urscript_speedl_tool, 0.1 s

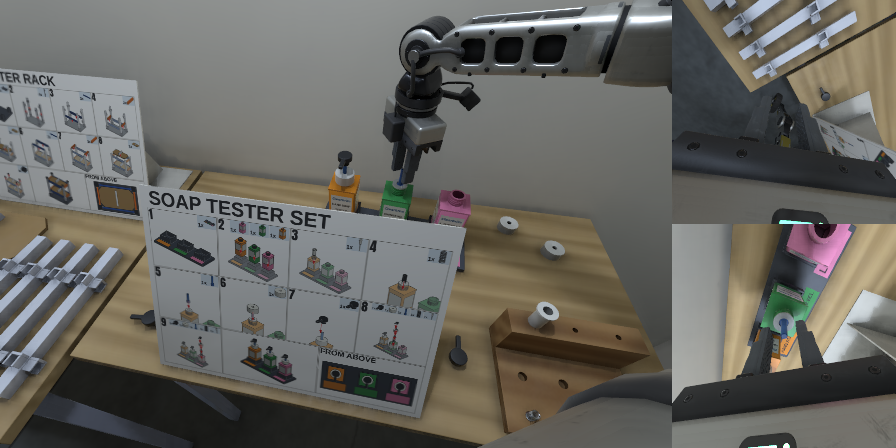R 123 359 448, 0 100 -1, 34 0 -94, 30. L -482 282 190, 0 100 0, 79 0 61, 32. Base. Head -17 49. Camera 535, 0 75 66, 100 0 0

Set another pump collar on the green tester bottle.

speedl(in_tool([-0.001, 0.001, -0.119, 0.00, 0.00, 0.00]), a=5) # right
rq_move(186) # right
speedl(in_tool([0.000, 0.000, 0.000, 0.00, 0.00, 0.00]), a=5) # left
rq_move(182) # left
set_base([0.000, 0.000, 0.00])
set_head([0.00, 0.00])
